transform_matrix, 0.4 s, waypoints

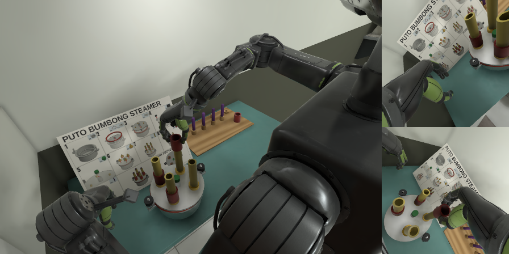R 397 111 1069, 0 1 -100, 89 45 0, 30, tips 15 24 124, 23 69 126, 6 69 125, -10 43 56, -22 42 51. L 369 369 972, 0 0 -100, -93 36 0, 41, tips 15 -19 124, 23 -75 125, 6 -75 125, -10 -40 66, -22 -39 60. Base. Camera 11 356 1470, 61 -49 -62, -66 -75 -6
right matrix: -0.450 0.893 -0.003 0.397 0.893 0.450 0.009 0.111 0.009 0.002 -1.000 1.069; gripper: 0.030; thumb: 0.015 0.024 0.124; index: 0.023 0.069 0.126; middle: 0.006 0.069 0.125; ring: -0.010 0.043 0.056; little: -0.022 0.042 0.051
left matrix: -0.355 -0.935 0.002 0.369 -0.935 0.355 0.002 0.369 -0.002 -0.001 -1.000 0.972; gripper: 0.041; thumb: 0.015 -0.019 0.124; index: 0.023 -0.075 0.125; middle: 0.006 -0.075 0.125; ring: -0.010 -0.040 0.066; little: -0.022 -0.039 0.060
base: 0.000 0.000 0.000

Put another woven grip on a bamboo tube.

right matrix: -0.450 0.893 0.004 0.397 0.893 0.450 0.003 0.111 0.001 0.005 -1.000 1.061; gripper: 0.015; thumb: 0.016 0.034 0.122; index: 0.022 0.063 0.125; middle: 0.007 0.065 0.124; ring: -0.010 0.044 0.056; little: -0.021 0.041 0.051
left matrix: -0.355 -0.935 0.002 0.369 -0.935 0.355 0.003 0.369 -0.003 -0.001 -1.000 0.972; index: 0.023 -0.074 0.125; ring: -0.010 -0.040 0.065; little: -0.021 -0.039 0.060
base: 0.000 0.001 0.001
